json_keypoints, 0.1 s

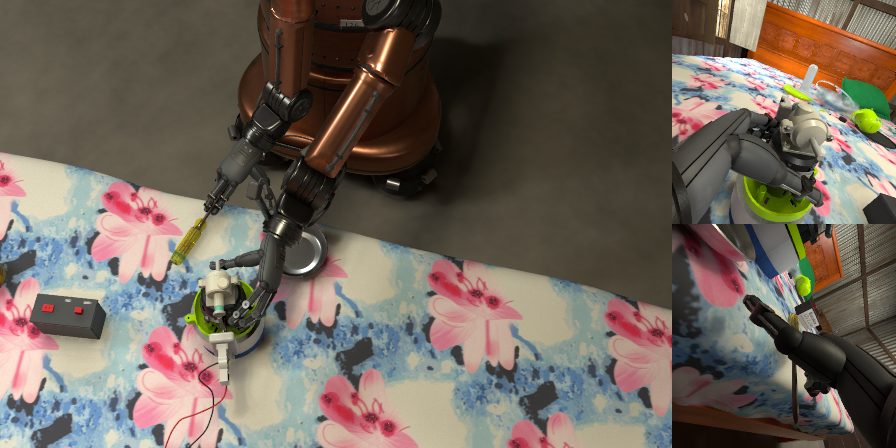R 530 -92 -7, 21 -29 -94, 89 -34 30, 42, tips 90 38 56, 18 92 103, 3 93 106, -8 32 49. L 771 -7 137, 55 -76 -35, -81 -59 -1, 81, tips 13 11 103, 18 -89 104, 3 -90 105, -11 -90 102. Camera 1172 264 1273, -44 -11 -89, -25 97 1
{"right": {"points": [505.4, -57.5, 105.3, 502.9, -81.3, -16.3, 557.7, -102.4, 2.3], "thumb": [90.3, 38.3, 56.4], "index": [17.7, 91.6, 103.2], "middle": [2.9, 93.3, 106.4], "ring": [-7.9, 31.9, 49.1]}, "left": {"points": [704.6, 83.9, 178.6, 730.5, -36.5, 136.6, 811.8, 22.8, 137.2], "thumb": [12.9, 10.9, 103.1], "index": [17.7, -88.8, 104.2], "middle": [3.3, -89.7, 105.3], "ring": [-10.6, -90.3, 101.8]}}

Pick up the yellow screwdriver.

{"right": {"points": [490.8, -48.2, 100.5, 491.9, -73.9, -19.0, 532.9, -91.1, -5.9], "thumb": [90.3, 38.2, 56.4], "index": [17.4, 92.4, 102.6], "middle": [5.9, 82.3, 107.4], "ring": [-7.8, 32.0, 49.0]}, "left": {"points": [704.7, 83.8, 178.6, 730.9, -36.5, 136.4, 812.0, 23.0, 137.0], "thumb": [12.7, 11.0, 103.5], "index": [17.7, -89.0, 104.1], "middle": [3.3, -90.5, 105.3], "ring": [-10.6, -90.5, 101.8]}}
